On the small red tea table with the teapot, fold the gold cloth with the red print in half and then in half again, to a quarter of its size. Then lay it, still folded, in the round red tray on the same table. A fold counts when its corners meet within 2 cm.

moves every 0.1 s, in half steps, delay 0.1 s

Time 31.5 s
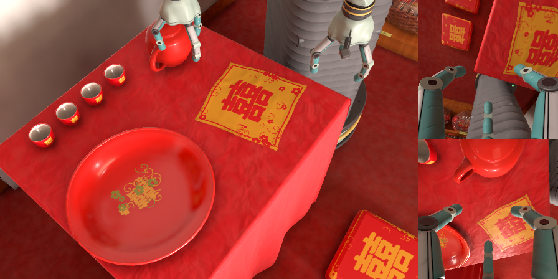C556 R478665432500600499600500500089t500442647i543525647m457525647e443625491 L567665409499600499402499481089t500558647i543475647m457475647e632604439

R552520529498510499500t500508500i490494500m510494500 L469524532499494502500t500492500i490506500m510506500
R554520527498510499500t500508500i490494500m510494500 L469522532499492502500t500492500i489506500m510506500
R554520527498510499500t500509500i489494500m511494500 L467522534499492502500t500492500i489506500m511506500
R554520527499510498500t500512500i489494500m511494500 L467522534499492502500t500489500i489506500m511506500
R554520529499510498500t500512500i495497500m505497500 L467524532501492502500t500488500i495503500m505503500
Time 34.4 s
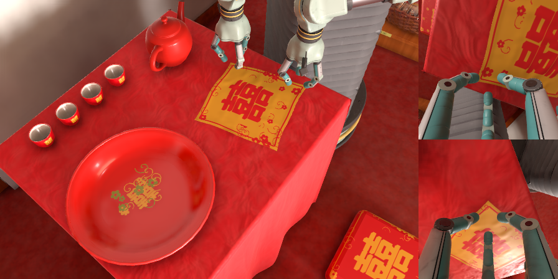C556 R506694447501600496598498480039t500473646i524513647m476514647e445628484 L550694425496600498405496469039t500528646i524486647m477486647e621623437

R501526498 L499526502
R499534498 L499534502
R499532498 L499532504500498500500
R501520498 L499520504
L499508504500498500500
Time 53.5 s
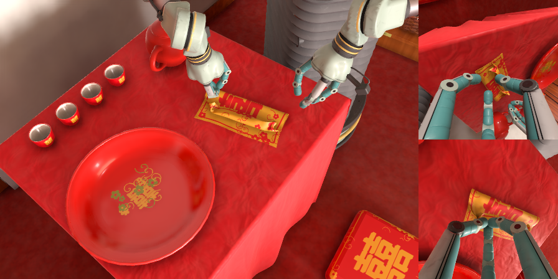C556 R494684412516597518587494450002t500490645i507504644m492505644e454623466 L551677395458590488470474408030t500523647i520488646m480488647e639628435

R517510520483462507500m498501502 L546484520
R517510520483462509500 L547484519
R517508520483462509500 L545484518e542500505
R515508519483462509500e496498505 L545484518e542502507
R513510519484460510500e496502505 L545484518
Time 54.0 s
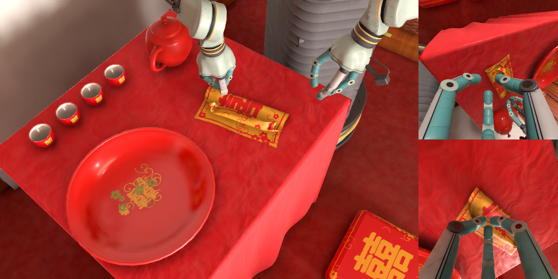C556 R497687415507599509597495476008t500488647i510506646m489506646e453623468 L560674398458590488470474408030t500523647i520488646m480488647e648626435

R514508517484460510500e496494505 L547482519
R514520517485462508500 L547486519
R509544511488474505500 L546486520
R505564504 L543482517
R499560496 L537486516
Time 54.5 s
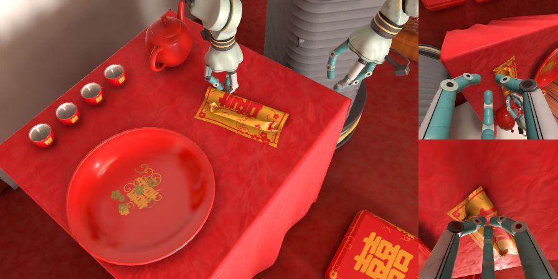C556 R500691418499600498600501505008t500488647i510506646m489506646e452624470 L570671402458590488470474408030t500523647i520488646m480488647e659626437

R496538486 L530490511
R495514488
L509496505
hold
hold
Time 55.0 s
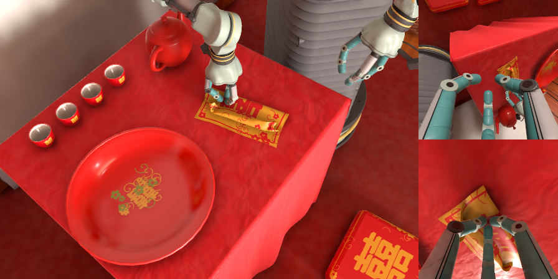C556 R499700416499600498600501506008t500488647i510506646m489506646e452627468 L575669404458590488470474408030t500523647i520488646m480488647e664625439

hold
R502496501
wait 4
R501498502 L502498501
R501502502
R501504502
hold
R500500500
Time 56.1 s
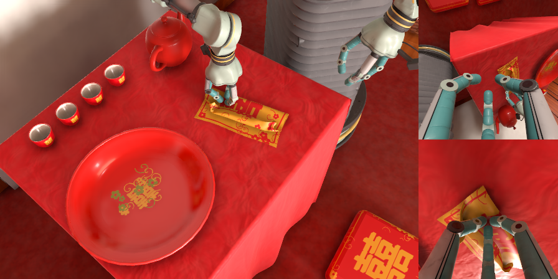C556 R499701416499600498600501506008t500488647i510506646m489506646e452628468 L575670404459590488470474408030t500523647i520488646m480488647e664625439

R499500498
R499500498t500497500i503502500m498501500
R499500498
R499500496t500494500i505503500m496503500
R497500495t500494500i505503501
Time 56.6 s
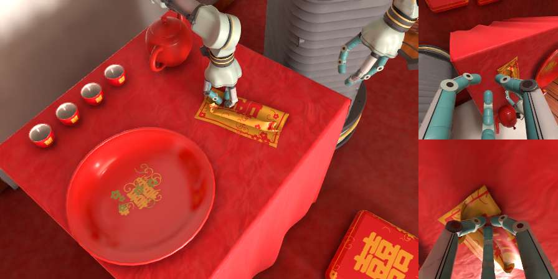C556 R499702415499600498600501506012t500486646i512507646m488507646e453628468 L575670404459590488470474408030t500523647i520488646m480488647e664625439

R497498495t500492501i507504501m494503501
R497498495t500493501i506504501m494503501
R497500495t500492500i508505501m492504500
R499500496t500493500i507504501m493504500
R499498498t500492500i509505501m491504500
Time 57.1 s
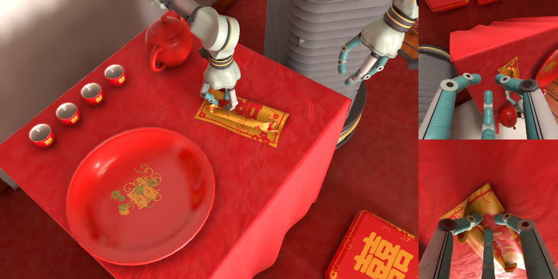C556 R498702413499600498600501506031t500475646i519511646m480512646e453628467 L575670404459590488470474408030t500523647i520488646m480488647e664625439

R499498498
R497498497t500493500i510506501m492504500
R497498495t500497500i504503501m499501500
R497500495i504502501
R499498496t500502500i498499500m503498499
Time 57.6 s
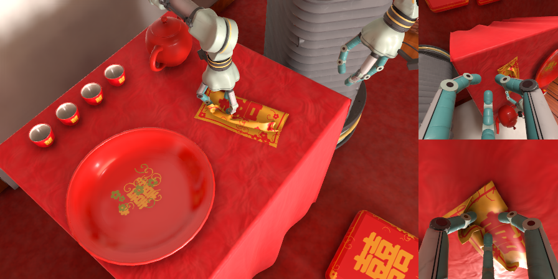C556 R497702412499600498600501506046t500468646i525515646m473515646e453628467 L575670404459590488470474408030t500523647i520488646m480488647e664625439

R497498495i498499500m502499500
R497498495t500501500i499500500m499500500
R497500495t500496501i505503501m495503501
R497498495t500495501i506503501
R497498495t500493501i508504501m494504501
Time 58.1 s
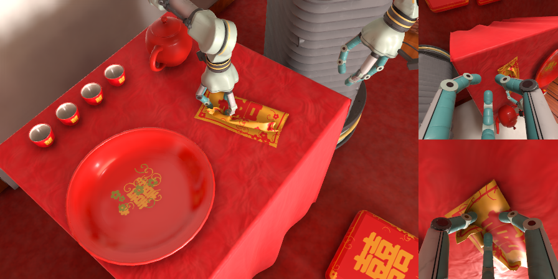C556 R496702411500600498600501506048t500468647i527516646m472516646e454628466 L575670404459590488470474408030t500523647i520488646m480488647e664625439

R497498495t500494500i508504501
R499500496t500493500i510505501m494503500
R499500498t500494500i509505501
R499498498t500495500i511506501m495503500
R497498497i511506501
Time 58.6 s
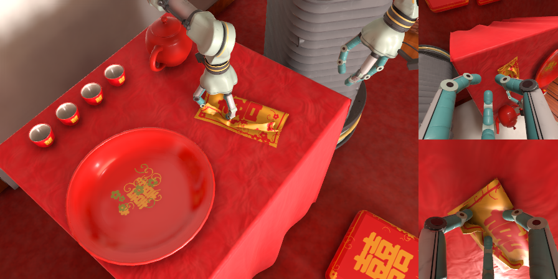C556 R496701409500600498600501506064t500459647i533519646m466520647e454628466 L575670404459590488470474408030t500523647i520488646m480488647e664625439

R499498496t500496500i513507500m496503500
R499500496i511506500
R499498498t500496500i511506500m495503500
R499498498i509505500
R499498498t500495500i510506500m495503500
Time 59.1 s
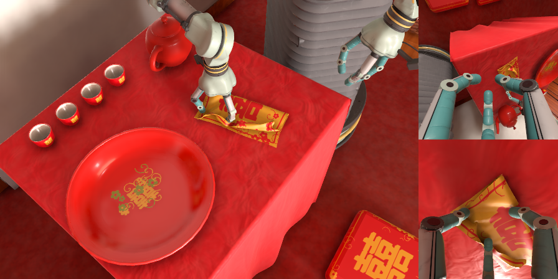C556 R495701408500600498600501506080t500453647i544526646m460523647e454628465 L575670404459590488470474408030t500523647i520488646m480488647e664625439

R499498496i507504500
R499498496t500495500i507504500m496502500
R499498496m496502500
R499498496t500495500i506503500m493503500
R499498498i504502500
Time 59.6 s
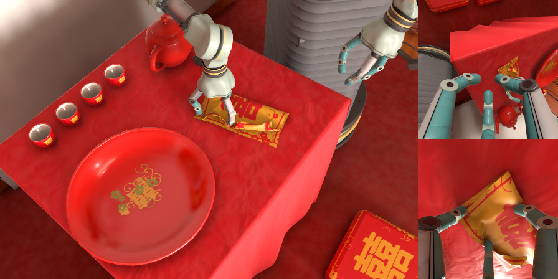C556 R494701407500600498600501506094t500447647i552530646m455527647e455628465 L575670404459590488470474408030t500523647i520488646m480488647e664625439

R497498497t500495500i505503500m495503500
R497498497
R497498495t500495500i505503500m494503500
R499498496t500497500
R499498496t500495500i505503500
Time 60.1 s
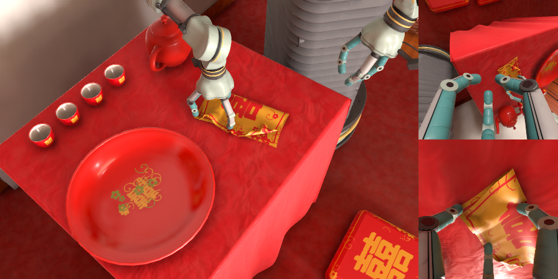C556 R493701405500600498600500506109t500440647i557533646m447531647e455628464 L575670404459590488470474408030t500523647i520488646m480488647e664625439

Rt500497500i504502500
hold
Ri501500500
hold
Ri499499500
Rt500501500m501499500
Rt500506500i492495501m508495500
Rt500512500i485491501m515492500
Rt500513500i482490501m516491500
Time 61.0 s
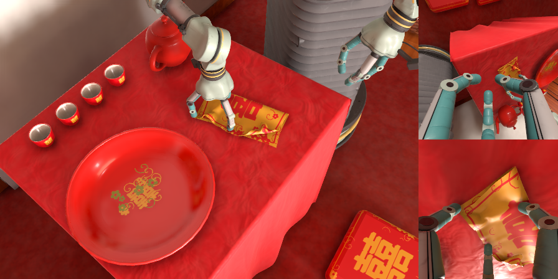C556 R493701405500600498600500506110t500439647i558533646m447530647e455628464 L575670404459590488470474408030t500523647i520488646m480488647e664625439

R501496502500500500500t500507500i487493501m508495500
R500492500t500503500i493496500
R500482500498500501500t500502500
R500464500
R501448502t500500499m498501500
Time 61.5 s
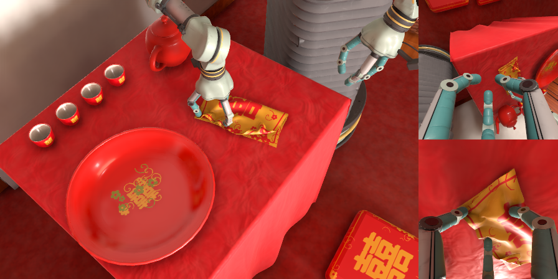C556 R493701405500600498600500506081t500451647i543525647m460522647e455627464 L575670404459590488470474408030t500523647i520488646m480488647e664625439

R508450502t500508500i493496500m508496500
R518468503t500512500i490494500m511494500 L501496502
R526486504502498501500t500512500i490494500m511494500
R532494504t500512500i489494500m511494500
R535494502499496502500t500512500i489494500m511494500
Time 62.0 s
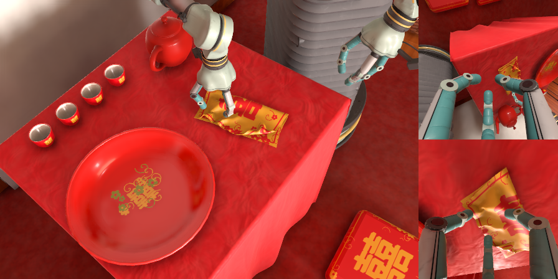C556 R496693405499600498600501507057t500464647i533519647m470517647e456624463 L575669404459590488470474408030t500523647i520488646m480488647e664625439

R537494503t500512500i489493500m511493500
R537492503t500513500i489493500m511493500
R537492503500498500500t500511500i488493500m506497500
R537492503500496500500t500506500i494497499m505498499
R536494505t500501500i497498499
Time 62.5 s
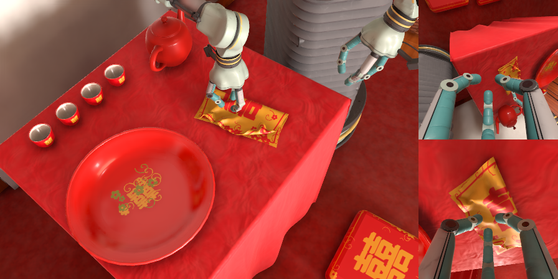C556 R503692405498600497600502508023t500481647i519510647m484509647e458624460 L575669404459590488470474408030t500523647i520488646m480488647e664625439

R536494505500496500500t500506497i493496496m509495496
R537494503t500501500i499500500m501499500
R535492502500498500500t500505498i494497497m505497497
R537492503500498500500t500508497i490494495m509494495
R537492503500496500500t500498501i501500501m497501501
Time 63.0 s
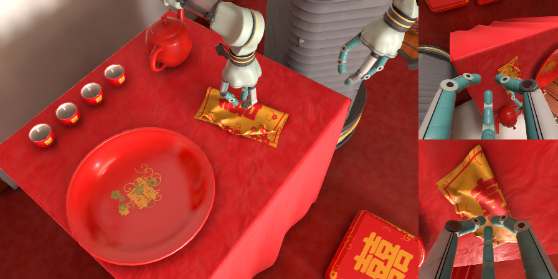C556 R512691405498600497599502511008t500488645i511506644m491506644e462623455 L575669404459590488470474408030t500523647i520488646m480488647e664625439

R537494503t500495502
R537494503500496500500
R534496504
R534498504500496500500i501501501m499501501e521494479
R534504504
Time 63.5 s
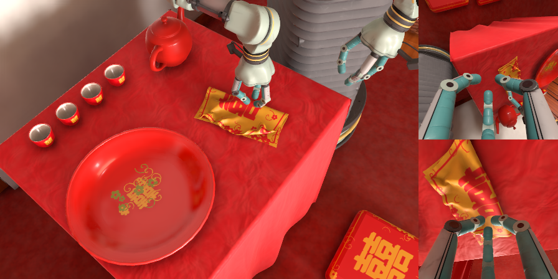C556 R519691406498600497599502513014t500485646i513507646m487507646e465623451 L575669404459590488470474408030t500523647i520488646m480488647e664625439

R530510503
R522520503
R513526500
R504530499
R499528496
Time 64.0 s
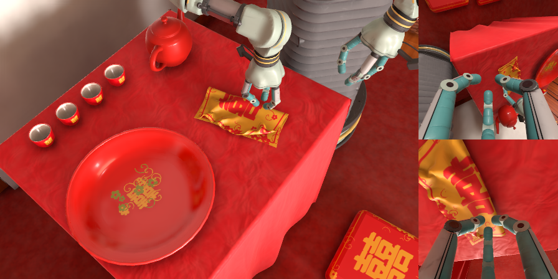C556 R524695406498600498599502514015t500485646i513508647m487508647e469624448 L575669404459590488470474408030t500523647i520488646m480488647e664625439

R497526491
R496520486
R497512489
R498504493
hold
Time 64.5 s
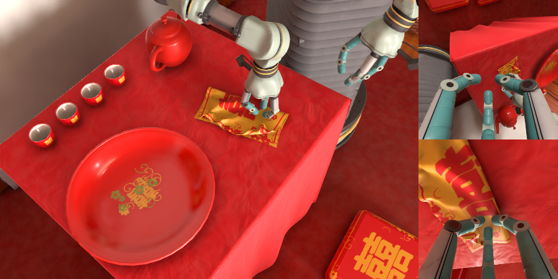C556 R524700403499600498599502514015t500485646i513508647m487508647e470627447 L575669404459590488470474408030t500523647i520488646m480488647e664625439

hold
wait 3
R500498500
hold
hold
R501496502
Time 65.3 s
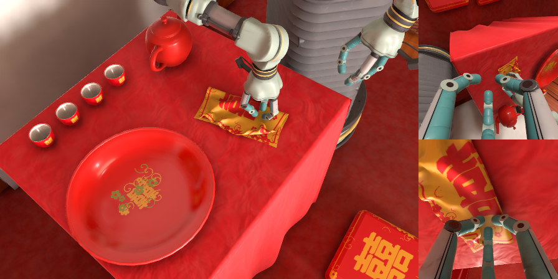C556 R523700403499600498599502514015t500485646i513508647m487508647e470627447 L575669404459590488470474408030t500523647i520488646m480488647e664625439

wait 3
R501500502
R501504502
hold
R502502501
R501500498
R499500498t500498500i502501500m498501500
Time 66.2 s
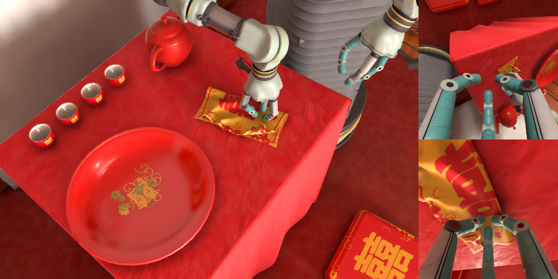C556 R523701403499600497599502514015t500485646i513508647m487508647e470628447 L575669404459590488470474408030t500523647i520488646m480488647e664625439

R499500496
R497500495t500496500i505503500m496502500 L501498502
R497500495m497502500
R497500495t500495500i506504500m495503500
R499498496i505503500
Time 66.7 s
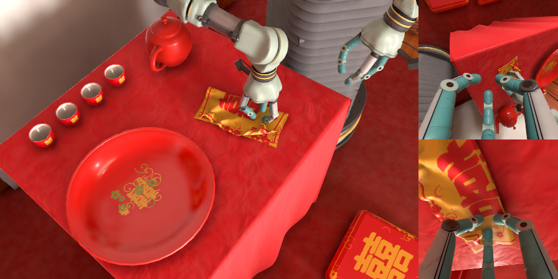C556 R523702401499600498599502514023t500481646i517510646m484509647e470628447 L575669404459590488470474408030t500523647i520488646m480488647e664625439

R499498496t500495500i506504500m495503500
R499498496i506503500
R499500496t500495500i507504500m495503500
R499498496i506503501
R499498496t500495500i507504501m494503500
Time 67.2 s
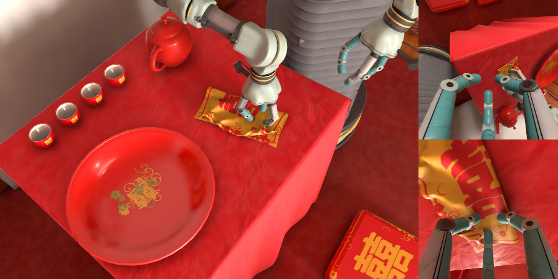C556 R522702400499600498599502514036t500475646i524514645m479513646e470628446 L575670404459590488470474408030t500523647i520488646m480488647e664625439

R499498496t500495501i507504502m494503501
R499500498t500495500i508505501m494503500
R499500498t500497500i507504501m497502500
R499498498t500496500i509505501m496502500
R499498496
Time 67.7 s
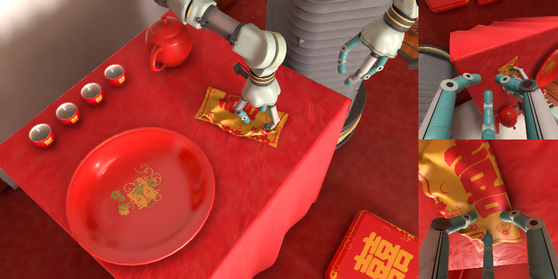C556 R522702398499600497599502514050t500468646i529517646m472516646e471628446 L575670404459590488470474408030t500523647i520488646m480488647e664625439

R499500496t500495500i510506501m496502500
R499500496i508505501
R499498498t500495500i509505501m496502500
R499498498t500497500
R499500498t500496500i509505501m496502500
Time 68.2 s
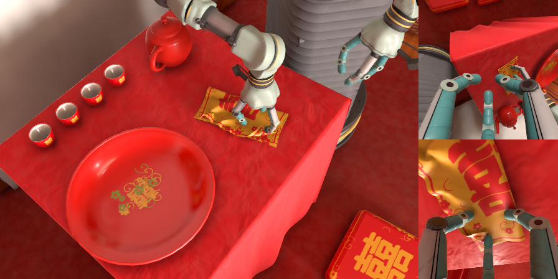C556 R521702397499600498599502514062t500462647i536520646m467519646e471628445 L575670404459590488470474408030t500523647i520488646m480488647e664625439

R499500496t500497500m497502500
R499500496t500495500i509505501m495503500
R499498498
R499500498t500495500i509505500m495503500
R499500498i507505500m497502500
